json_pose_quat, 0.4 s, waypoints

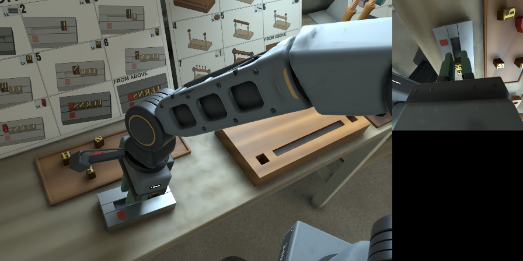R 477 3 837, 11 13 -99, 75 -66 0, 16. Camera 332 273 1389, 14 -63 -76, -91 -39 15
{"arm": {"position": [0.477, 0.003, 0.837], "rotation": [0.036, -0.907, -0.412, -0.078], "gripper": 0.016}}

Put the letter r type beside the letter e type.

{"arm": {"position": [0.476, 0.004, 0.827], "gripper": 0.012}}
